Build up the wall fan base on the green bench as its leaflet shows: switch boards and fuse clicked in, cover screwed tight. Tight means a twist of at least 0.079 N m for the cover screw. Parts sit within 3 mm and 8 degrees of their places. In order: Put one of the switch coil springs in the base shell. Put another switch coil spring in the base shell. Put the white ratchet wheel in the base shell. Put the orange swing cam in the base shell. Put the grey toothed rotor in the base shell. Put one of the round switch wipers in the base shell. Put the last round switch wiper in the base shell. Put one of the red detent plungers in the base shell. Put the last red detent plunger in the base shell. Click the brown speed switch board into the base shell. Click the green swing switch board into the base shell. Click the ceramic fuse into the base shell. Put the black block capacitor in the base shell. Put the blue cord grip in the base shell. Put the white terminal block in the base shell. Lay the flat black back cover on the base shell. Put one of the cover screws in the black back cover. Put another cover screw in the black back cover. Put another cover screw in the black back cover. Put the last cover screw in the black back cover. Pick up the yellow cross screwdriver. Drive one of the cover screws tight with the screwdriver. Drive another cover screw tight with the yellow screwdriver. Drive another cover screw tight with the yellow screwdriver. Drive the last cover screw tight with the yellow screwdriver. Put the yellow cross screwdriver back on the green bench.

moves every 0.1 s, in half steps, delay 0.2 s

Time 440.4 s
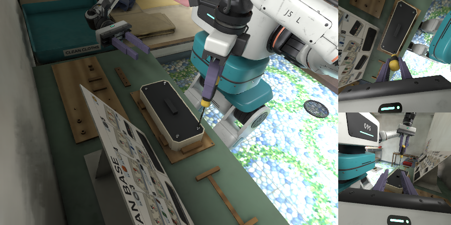C548 R489611414575507434434500425044e468583524 L536596355500600501548499588029e592547309

L500504500500516500500
L500504500500516500500
L501502502500516500500
L501502502500516500500
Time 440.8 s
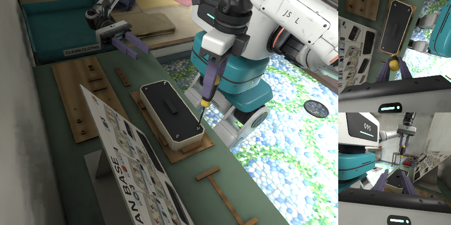C548 R489611414575507434434500425044e468583524 L536596355501600501558499581029e592547309

L499504498502516499500
L499504498502516499500
L501502502500516500500
L501504502500516500500
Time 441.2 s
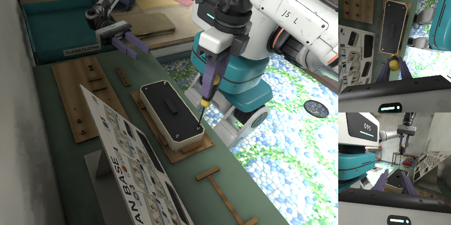C548 R489611414575507434434500425044e468583524 L536596355501600501567499574029e591548309

L501504502500516500500
L499502498502516499500
L499502498502516499500
L501504502500516500500
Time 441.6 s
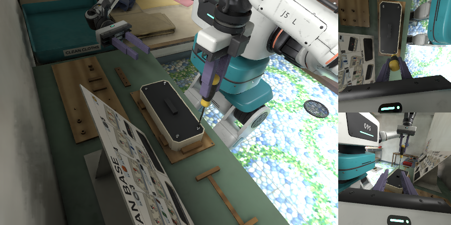C548 R489611414575507434434500425044e468583524 L536596355501600500576499565029e591548309

L501504502500516500500
L499504498502516499500
L499502498502516499500
L501504502500516500500
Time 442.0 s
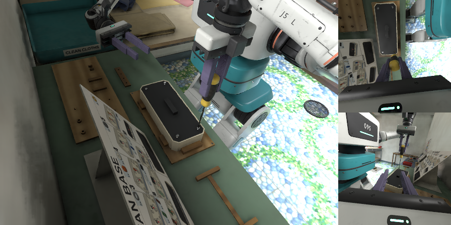C548 R489611414575507434434500425044e468583524 L536596355501600500584499554029e590550309

L501504502500516500500
L501502502500516500500
L502502496503516500500
L502502496503516500500
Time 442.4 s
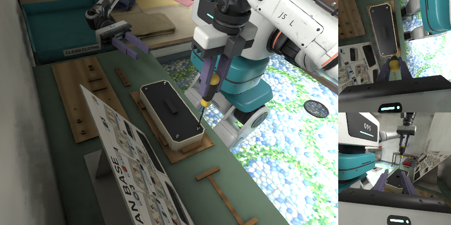C548 R489611414575507434434500425044e468583524 L536596355501600500589499545029e589550308

L501502502500516500500
L500502503499516498500
L500502503499516498500
L499504498502516499500
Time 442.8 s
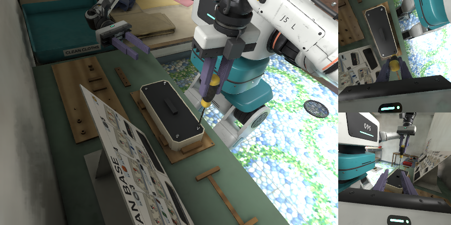C548 R489611414575507434434500425044e468583524 L536596355501600501594499533029e590551308

L499504498502516499500
L501502502500516500500
L501504502500516500500
L501504502500516500500
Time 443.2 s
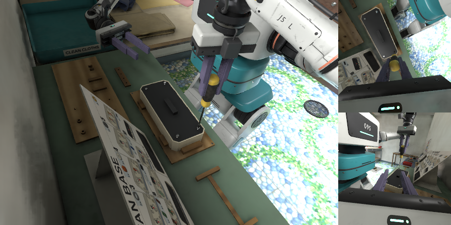C548 R489611414575507434434500425044e468583524 L536596355501600501598498521029e589552308

L499502498502516499500
L500500500500494500500
hold
hold
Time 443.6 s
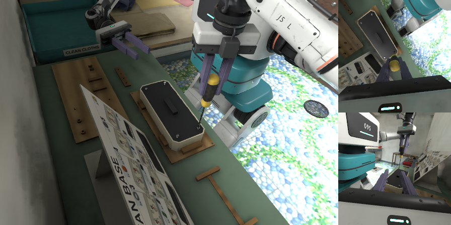C548 R489611414575507434434500425044e468583524 L536596355501600500600499509029e588553308

hold
hold
hold
L500502500
L500504500
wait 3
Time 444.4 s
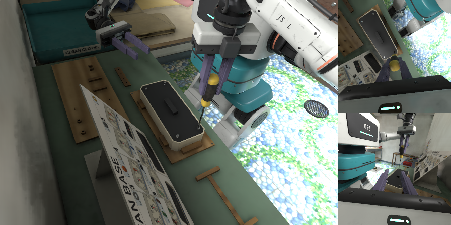C548 R489611414575507434434500425044e468583524 L536596355501600500599499515029e588552308

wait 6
L500506500
hold
hold
L500508500
L500508500500508500500
L500508500500524500500
L499508498502534499500
L499508498502536499500
L500506500500536500500
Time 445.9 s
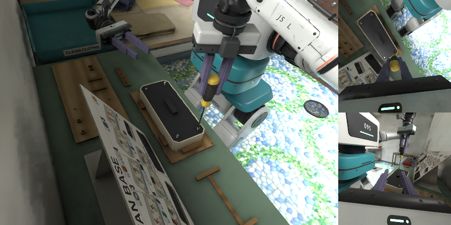C548 R489611414575507434434500425044e468583524 L536596355501600500600499507029e588553308

L500508500500538500500
L500508500500538500500
L502508499500538500500
L502506499500538500500
